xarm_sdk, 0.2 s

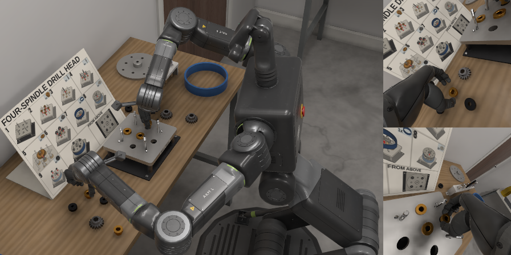R 432 17 88, -5 -3 -100, 42 -91 1, 18, tips 15 29 124, 24 60 124, 5 64 125, -10 43 56, -22 41 51. L 540 298 44, 0 0 -100, -71 71 0, 42, tips 15 -18 125, 24 -75 126, 6 -75 126, -10 -40 66, -21 -39 59. Camera -45 1357 1391, 17 -71 -68, -97 -23 0
right.set_servo_cartesian([432.3, 17.3, 88.2, 179.7, 3.0, 25.0])
right.set_gripper_position(162)
right.move_thumb(14.8, 28.6, 123.9)
right.move_index(24.2, 60.2, 124.5)
right.move_middle(5.1, 63.5, 124.8)
right.move_ring(-10.2, 42.8, 55.6)
right.move_little(-21.8, 41.5, 50.5)
left.set_servo_cartesian([540.3, 298.4, 44.2, -179.9, 0.2, -134.9])
left.set_gripper_position(370)
left.move_thumb(14.6, -18.2, 124.7)
left.move_index(24.1, -74.8, 125.9)
left.move_middle(6.1, -75.1, 125.9)
left.move_ring(-9.6, -40.0, 66.4)
left.move_little(-21.5, -39.4, 59.4)

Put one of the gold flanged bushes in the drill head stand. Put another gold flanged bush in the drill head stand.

right.set_servo_cartesian([431.7, 17.2, 86.7, 179.7, 3.0, 25.0])
right.set_gripper_position(32)
right.move_thumb(14.8, 47.6, 117.9)
right.move_index(23.1, 54.9, 122.7)
right.move_middle(5.1, 49.8, 118.3)
right.move_ring(-10.6, 42.3, 56.1)
right.move_little(-21.0, 40.6, 51.1)
left.set_servo_cartesian([540.3, 298.1, 37.9, -179.8, 0.2, -134.9])
left.set_gripper_position(368)
left.move_thumb(14.8, -18.7, 124.7)
left.move_index(24.1, -74.3, 125.8)
left.move_middle(6.0, -74.6, 125.8)
left.move_ring(-9.6, -40.9, 65.7)
left.move_little(-21.4, -39.4, 59.5)
